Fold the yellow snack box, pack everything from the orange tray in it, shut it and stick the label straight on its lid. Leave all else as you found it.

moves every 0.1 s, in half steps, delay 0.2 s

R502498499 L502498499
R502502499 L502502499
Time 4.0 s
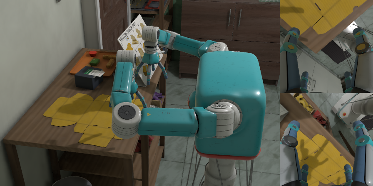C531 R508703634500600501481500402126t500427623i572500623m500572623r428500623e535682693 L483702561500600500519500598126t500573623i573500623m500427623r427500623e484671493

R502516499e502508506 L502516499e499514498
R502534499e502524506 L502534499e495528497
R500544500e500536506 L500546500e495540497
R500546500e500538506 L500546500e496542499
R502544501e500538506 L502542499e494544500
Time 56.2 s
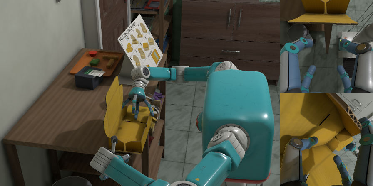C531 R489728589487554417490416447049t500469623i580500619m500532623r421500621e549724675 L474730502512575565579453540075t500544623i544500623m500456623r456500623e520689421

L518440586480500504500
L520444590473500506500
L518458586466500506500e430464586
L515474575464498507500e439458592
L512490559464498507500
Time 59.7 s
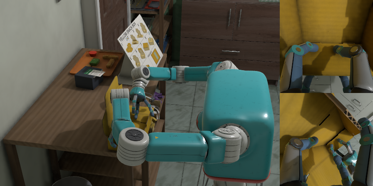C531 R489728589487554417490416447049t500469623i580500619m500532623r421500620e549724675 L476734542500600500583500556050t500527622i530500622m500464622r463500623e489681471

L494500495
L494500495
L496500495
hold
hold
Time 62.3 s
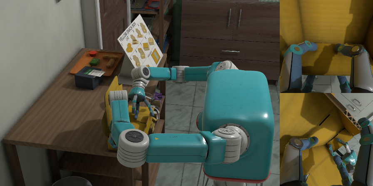C531 R489728589486554417489416447049t500469623i580500619m500532623r421500620e549724675 L475735541500600500583500556041t500531623i534500623m500477623r477500624e489681470

Lm500503500r500500499
Lt500488497i484500496m500515493r518500492
Lt500478491i470500488m500528482r532500481
Lt500473486i463500480m500535473r538500472
Lt500483490i474500486m500529478r531500476
Rr504500502 Lt500486492i477500486m500527480r529500478
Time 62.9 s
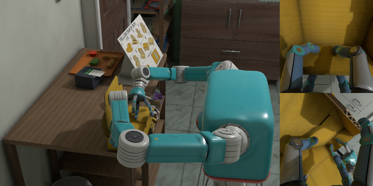C531 R489728590486554417489416447049t500469623i580500619m500532623r420500620e549724676 L475735540500600499583501556011t500515617i517500618m500490618r490500619e489681470

R500500500 Lt500486493
R503494516
R505486536500500500500
R509472550r506500503 Lt500486491i476500485
R516458558r505500502
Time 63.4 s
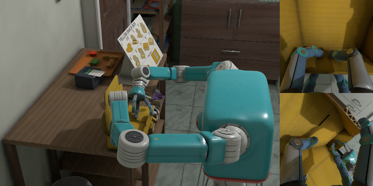C531 R489728592487554417489416447049t500469623i578500620m500532623r420500620e551723677 L475735541500600499583500556010t500515618i517500618m500491619r491500620e489681471

R526440563r501500500
R529434560r499500499
R500504494r498500499 L502496499500500500500
hold
hold
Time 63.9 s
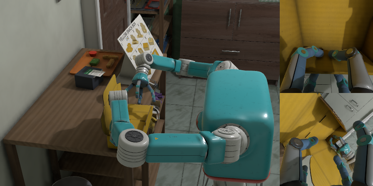C531 R494716607486555417490416446049t500469623i572500623m500532623r424500622e556719683 L475734541500600499583501556010t500515618i517500619m500491619r491500620e489681470

hold
hold
R510474520
R518454536
R517464528
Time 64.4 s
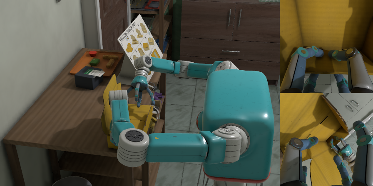C531 R493719604487554417489416447049t500469623i572500623m500532623r423500621e556719683 L475735541500600499583500556010t500515618i517500619m500491619r491500620e489681471

R509486510
hold
hold
R511488461511522495500t500505500i495500501m500496500r508500502 L490498503500506500500
R519482421523542487500t500513500i487500501m500488500r516500502 L478498505500510500500
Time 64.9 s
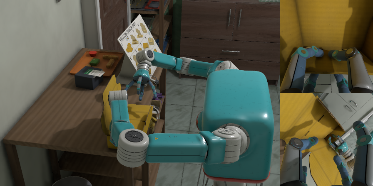C531 R495715608486555417489416446049t500469623i572500623m500532623r423500621e558717685 L475735541500600499583501556010t500515618i517500619m500491619r491500620e489681471

R525478404527550485500t500513500i487500500m500488500r515500501 L472500504500512500500
R525480404525550486500t500513500i489500500m500487500r512500500 L474500504503512501500
R516486403523548487500t500509500i490500500m500487500r511500500 L484498503
R505492396522546485500i489500500m500494500r512500500
R496498392521544487500t500504499i489500499m500493499r512500500 L502496499500500500500
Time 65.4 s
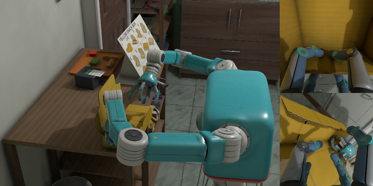C531 R499711587465572440459431441020t500485624i557500623m500518624r442500623e543699677 L469735543500600499587501549010t500515618i517500619m500491619r491500620e489682473

R492504392521542487500i489500499r512500500
R487506391519540488500i488500500r512500500
R483506392520538490500t500501500i488500500r512500500
R479508404515530493500i488500500r512500500
R473512418509518495500i488500500r512500500
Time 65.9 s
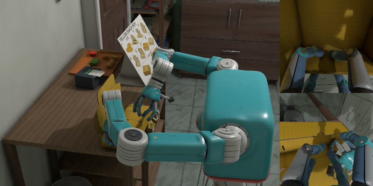C531 R496712559457585471430448451007t500490623i540500623m500510623r459500623e520684640 L468735542500600499587501549010t500515618i517500619m500491619r491500620e489682473

R465516433504508499500i488500500r512500500
R464516444i488500500r512500500
R477510467i488500500r513500500
Ri488500500r513500500
R502496499i490500500
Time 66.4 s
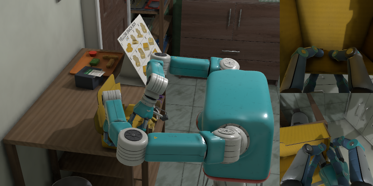C531 R487717540457588482423454457006t500490623i523500623m500510623r477500624e518683620 L468735542500600499587501549010t500515618i517500619m500491619r491500620e489682473

Rt500506497i492500496m500491495r508500495
Rt500500501i496500499m500500501r504500499
Rt500503499i494500498m500496498r506500498
Rt500507496i488500494m500490494r513500494 Li476501484m501527478r528501478
Rt500499500i501500501m500501501r499500501
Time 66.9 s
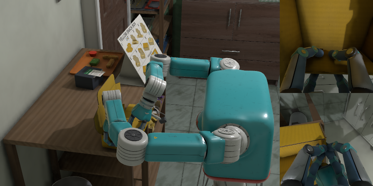C531 R487717539457588481423453457001t500492623i511500622m500507622r489500622e518683620 L468735542500600499587501549010t500515618i517500619m500491619r491500620e489682473

Rt500497501i501500502m500504502r499500502
hold
hold
R491512497t500504500i495500500m500496500r505500500 Lt500490495i482501490m501521484r522501484
R482526495500502500500i495500500r506500500 L503498501t500494497i487501493m501517488r517501488
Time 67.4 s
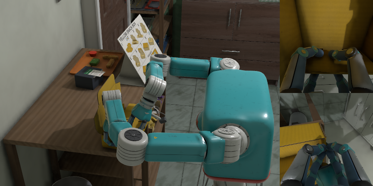C531 R487717539457588481423453457005t500491623i510500623m500509623r490500623e518683620 L468735542500600499587501549010t500515618i517500619m500491620r491500620e489682473

R488526495t500505500i494500500m500495500r506500500 L500500500t500496498i491501495m501513491r514501491
R497518499t500502499i495500498m500496498r505500497 Lt500498499i493501497m502511494r511501494
R502520499t500505497i489500494m500490495r511500494 Lt500499499i496502498m502509495r509502495
R502526499t500509495i484500490m500485491r516500490 Lt500499500i497502499m502507496r507502496
R504530499i485500491r516500492 Lt500499500i498502499m502506497r506502497
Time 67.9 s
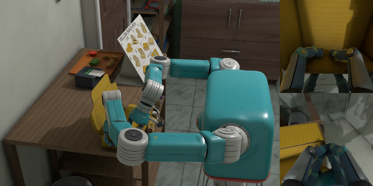C531 R484721539456588481423452458000t500495623i508500624m500507624r492500624e518686619 L468735543500600499587501549012t500516619i517500619m500491620r491500621e489682473

R504534499 Lt500499500i498502499m502505497r505502497
Li498502499m502504497r505502497
R501534497 Lt500500499i498502499m502504498r504502498
Li498502499m502504498r504502498
R501532497 Li499502499m502504498r504502498
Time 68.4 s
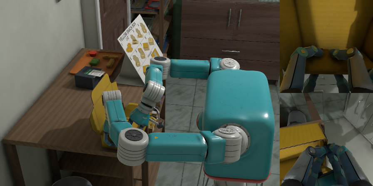C531 R484722539454587481424451458000t500497622i508500624m500506624r492500624e518686620 L468735542500600499587501549013t500517620i518500620m500490620r490500621e489682473

Li499502500m502503499r503502499
Lt500499500i499502499m502503498r503502498
R504526501t500506497m500487492r515500492 L503496501i499502499m502502499r502502499
R520498517t500496500i496500496m500497497r505500497e500494515 L505492503t500499500i499501500m501501500r501501500
R538468534t500479502i515500499m500516500r486500500e504476539 L509488501t500501500i501500500m500499500r499500500
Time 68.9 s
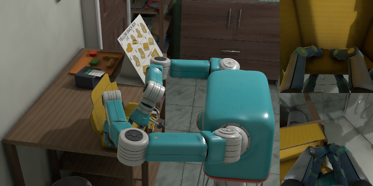C531 R484722539454587481424451458000t500497622i508500624m500506624r492500624e518686620 L469735542500600499587501549014t500518620i519500620m500490620r490500620e489682473

R544448560496502495500t500471502i527500500m500527500r473500500 L512482498t500502499i502500500m500497500r498500500
R539446578491506492500t500473501i527500500m500528500r473500500 L517474501500504500500t500503500i504500500m500496500r496500500
R530464589489510491500m500519500 L516446503500520500500t500504500i505500500m500495500r495500500
R525474595487512491500 L515420508500538500500t500516502i514500502m500478502r479500501
R524478599487514491500 L516436512500550500500t500524503i523500503m500470503r471500502
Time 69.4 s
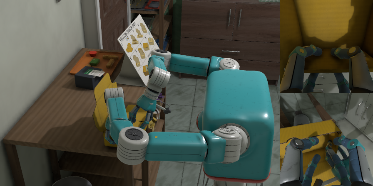C531 R493713556459589479419454463054t500466624i533500623m500533623r467500624e520683637 L471729543500600499590500543022t500522620i522500620m500486620r487500621e489679473

R522480598486514490500 L515472516500556500500t500529502i529500503m500466502r466500502
R511488595481516487500 L512492519500558500500t500528501i531500501m500469501r468500501
R499496590476522484500 L511496522500558500500t500518500i521500500m500478500r477500500
R491502586469528480500 L513496523500560500500t500508500i509500499
R483508581466532479500 L513498523501558502500i502500500
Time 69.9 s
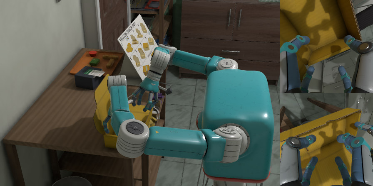C531 R497709582464588470411458484060t500464624i537500623m500536623r464500623e531689663 L475721548500600500600500493103t500560623i559500624m500444624r444500624e489676477

R476512579464534478500 L513500523501558502500
R474514577463534476500 L513498523500560500500
R474514577463534476500 L513500521500560500500
R473516575464532478500 L508504520500558500500
R470528566464532480500 L500518521500558500500
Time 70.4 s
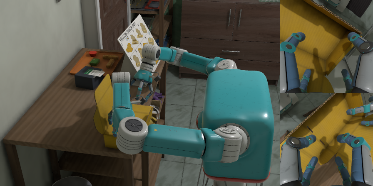C531 R490713605470580449405483528060t500464624i537500623m500536623r464500623e547701680 L478721554499600500577500437110t500562623i562500623m500439623r439500623e489678483

R467542554469530480500 L494532523500556500500
R460562533476524484500 L493546517500540500500
R458572513482516489500 L492558509502524499500
R473550502490508495500 L495558504
R492516500 L501552502
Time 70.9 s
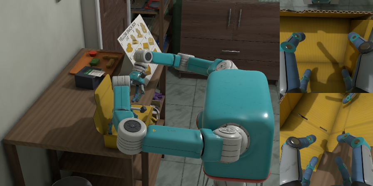C531 R481726615469571437413505548060t500464624i537500623m500536623r464500623e555713684 L476731559500600500550500413110t500562623i561500624m500439623r438500623e488684487

L502536499500500500500
L501520497
L500514500
L502518499
L502520499
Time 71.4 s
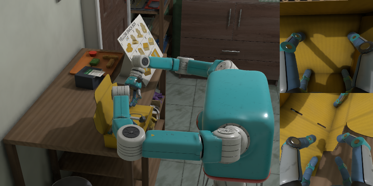C531 R480728615469571437413506549060t500464624i537500623m500536623r464500623e555715683 L476739559499600500548501413110t500562623i562500623m500439623r438500623e487689487

hold
hold
hold
hold
R498496501 Lt500499500m500499500
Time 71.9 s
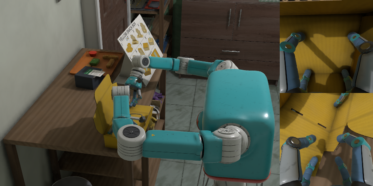C531 R480729615469571437413506549060t500464624i537500623m500536623r464500623e555715683 L476739559500600500548500413110t500562623i562500623m500439623r438500623e487689487

hold
R498496501 Lr500500501
hold
hold
R496502474500498500500 Li501500500
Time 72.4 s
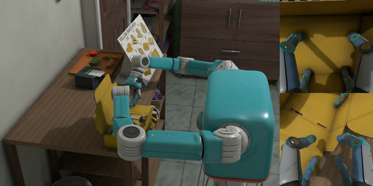C531 R480728615469571437413506549060t500464624i537500623m500536623r464500623e555715683 L476739559499600500548501413111t500562623i561500623m500438623r438500623e487689487

R499504450500494500500
R528500447500494500500e492498496
R559494453499500498500 Lr501500501
R555490433496512499500
R528494410491522499500 Lt500498501
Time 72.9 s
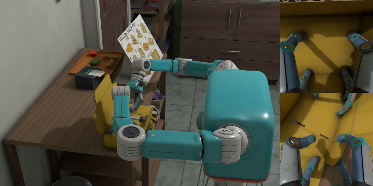C531 R487729603470571436413506548062t500464624i537500623m500539624r463500623e553715682 L476739559499600500548500413111t500562623i561500623m500438623r438500623e487689487

R500496418487524500500 Lm500501500
R480498441488522502500m500497500
R471498454490522501500
R470500457490520501500
R465502467492518502500m500498499
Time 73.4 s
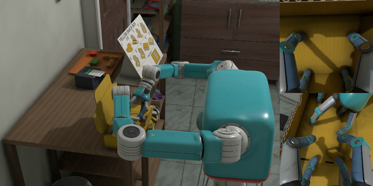C531 R485728586457565437424511564060t500464624i537500623m500537623r463500623e546719675 L476739559499600500548500413111t500562623i561500623m500438623r438500623e487689487

R467502481497512503500 Li502500501
R502498512503494501500
R538492543508476500500m500501500 Lr502500501
R539492578508468500500m500502501
R525494595507468502500
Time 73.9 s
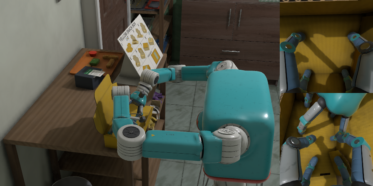C531 R484728586456564437424510564057t500463624i537500623m500534622r463500623e546719675 L476739559500600500548500413110t500562623i561500623m500438623r438500623e487689487

R525490595506468506500
R535486579507468508500m500501500
R548482554506468513500 Lt500497500
R561478529503470518500
R573484500502478514500
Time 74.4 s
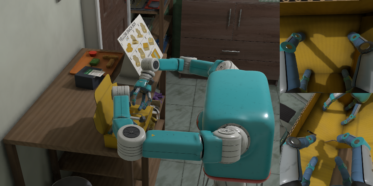C531 R494726607471566430408501539060t500463624i537500623m500536623r463500623e562715687 L476739559500600500548500413110t500562623i561500624m500439623r438500623e487689487

R576492476500486508500
R557500449499492504500 Lt500498501
R524502434
R474494456494500502500 Li503500500
R430488478488500502500
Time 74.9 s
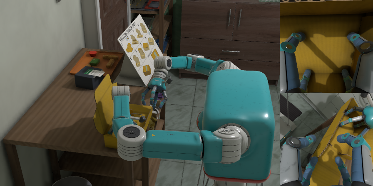C531 R510724599474565428404493528060t500463624i537500623m500537623r457500623e566715690 L476739559500600500548500412110t500562623i562500623m500439623r437500623e487689487

R417488461484498501500r513500500 Lm500499500r505500502
R429490434480496498500r515500500 Li500500499
R461490422482494495500r510500499
R492494419483492493500r507500499 Lr506500501
R518498436487494493500r505500499 Li499500500r507500501
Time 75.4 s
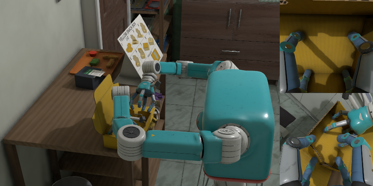C531 R494722586477555420403498526060t500463624i537500623m500537623r464500623e551721678 L476739559499600500548500412111t500563623i564500623m500439623r436500623e487689487

R527500465492498496500 Lt500496501
R507498517497504505500r501500500 Li498500501r507500501
R485496561502508512500 Lt500495501r507500501
R497500585502508512500r498500500
R520502590502506508500r496500500 Li497500501m500498500r508500501
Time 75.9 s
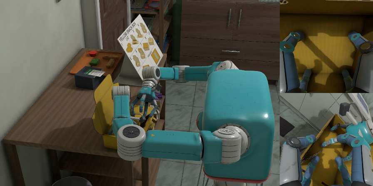C531 R496721583477550417403498526060t500463624i537500623m500537623r468500623e552723678 L476739559499600500548500412111t500563623i563500623m500439623r437500623e487689487

R531506593502504506500r496500501 Lt500494501
R532508591
R530510591r498500500 Li496500501
R528512592500500500500
R528512590 Lt500493501r508500501
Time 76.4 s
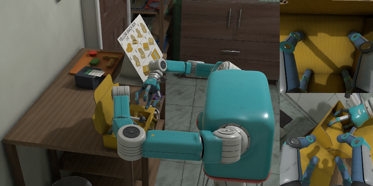C531 R504724610472550418404492529060t500463624i537500623m500537623r464500623e574723690 L476739559499600500548500412111t500563623i563500623m500439623r437500623e487689487

R526512584 Li495500501
R516506552500500500500
Lr508500502
R498498501 Lt500492501i494500501m500498500r508500502
hold
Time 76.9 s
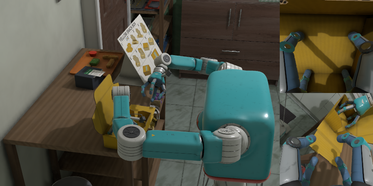C531 R509726624471550418405492529060t500463624i537500623m500537623r463500623e588722694 L476739559499600500548500412111t500563623i563500623m500439623r438500623e487689487

Lt500492502i494500502m500497500
Li493500502
hold
R498500501 Lm500499500
Lt500492501
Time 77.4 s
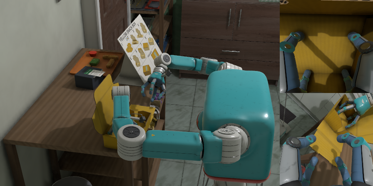C531 R509726624472550418404492529060t500463624i537500623m500537623r463500623e588722694 L476739559500600500548500412112t500562623i563500623m500437623r438500623e487689487

Li492500501m500500501r509500502
Lm500501500
Li492500502
R499518496500502500500 Li492500502
R498556488500504500500
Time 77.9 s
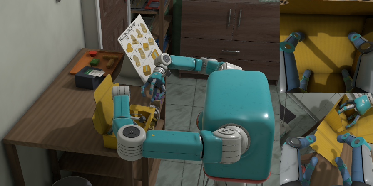C531 R509726624472550418404492529060t500463624i537500623m500537623r463500623e588722694 L476739559499600500548500412112t500562623i562500623m500437623r438500623e487689487

R494562466500504500500 Lt500492501m500501500
R484530436
R480480435 Li492500502m500501500
R486436460 Lr509500503
R491414478
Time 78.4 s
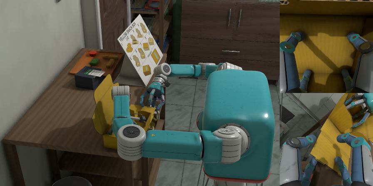C531 R506733612469550419405492531060t500463624i537500623m500537623r463500623e583727691 L476739559500600500548500412109t500561623i562500623m500438623r438500623e487689487

R487408473 Lr510500503
R483414457 Lt500495501r510500502
R480424443 Lt500496501
R479438431r503500500
R473452420r504500500 Lt500497501
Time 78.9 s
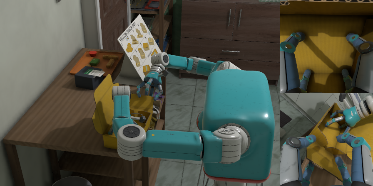C531 R503713603469550419405492531060t500463624i537500623m500537623r461500623e567717690 L476739559499600500548500412108t500559623i562500623m500438623r438500624e487689487

R470470415
R465488413r505500500 Lt500498501r511500501
R477492453500500500500
R499484525 Lt500499501
R515484581499502498500
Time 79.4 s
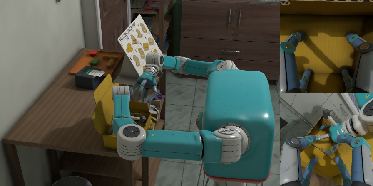C531 R496705585469550419405492531060t500463624i537500623m500537623r464500623e548713679 L476739559500600499548500412108t500559624i562500623m500438623r438500623e487689488

R518492597500504492500
R513504596500506485500 Lt500500501
R509518596500508479500e566492536 Lt500501500
R506528594501510477500r499500500 Li493500501e500506492
R506532588502512474500r498500500
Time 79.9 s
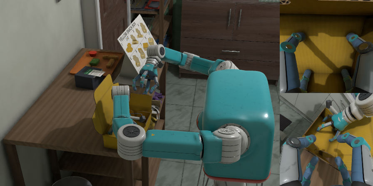C531 R500707610471554421407504536060t500463624i537500623m500537623r465500623e565711690 L476739559500600499548499412108t500560624i561500624m500438623r439500623e487689488

R505536572503516468500 Lt500501499
R502538547505524461500 Lt500502499
R502540533508530458500 Lr509500501
R502540527507530456500 Lt500502500r509500502
R502542527505530456500 Lt500503500
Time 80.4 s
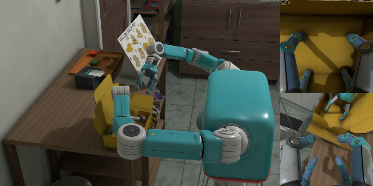C531 R501716625475564428420528553060t500463624i537500623m500537623r464500623e574707694 L476739559500600500548500412108t500560623i561500623m500438623r439500623e487688487

R499542525505532456500 Lr508500502
R500532519506524465500
R500514508503510484500 Li494500501
hold
hold
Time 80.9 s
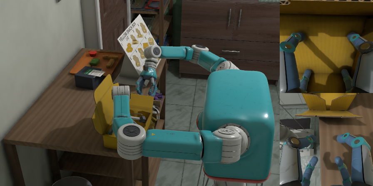C531 R502726630482574435446547570060t500463624i537500623m500537623r464500623e574704695 L476739559499600500548500412109t500561623i561500623m500438623r439500623e487688487

R498498501500500500500 Lt500503500
R492502480502500499500t500492500i507500500m500508500r492500500 Lr508500502
R483512445504500499500 Li494500502
R475498418510500497500i506500500m500506500
R472464410515500495500 Li495500502
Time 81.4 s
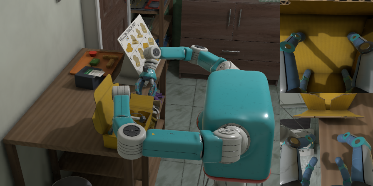C531 R500727625482575437446547570071t500458624i541500623m500542623r459500623e570706693 L476739559499600500548500412111t500563623i561500623m500438623r439500623e487688487

R473444406523500493500
R474448403531500491500 Lt500500499r507500502
R475468405537500491500i502500500
R476492417539500490500i501500500
R480524435531500492500 Lt500499500
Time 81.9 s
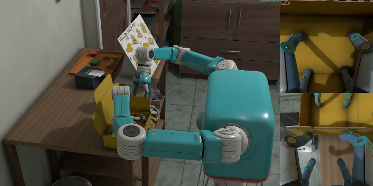C531 R493718601488589456449532580074t500456623i544500623m500544623r456500623e542695677 L476739559499600501548501412111t500563623i561500623m500438623r439500623e487688487

R485554450520500496500
R490564468513500496500 Lt500499501i495500501
R490552480513500496500i502500501
R491532490513500496500i502500501 Li496500501
R495514497 Lt500499500r506500502
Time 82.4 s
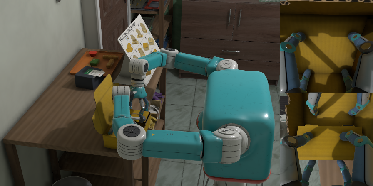C531 R489730589493597477451517585075t500456623i545500623m500544623r456500623e530694662 L476739559499600500548501412111t500563623i561500623m500438623r439500623e487688487

hold
Ri499500500
Ri498500500 L499520498t500499500
hold
R499500503i501500500m500495500r505500500 Lt500491500i490500500m500509500r509500500
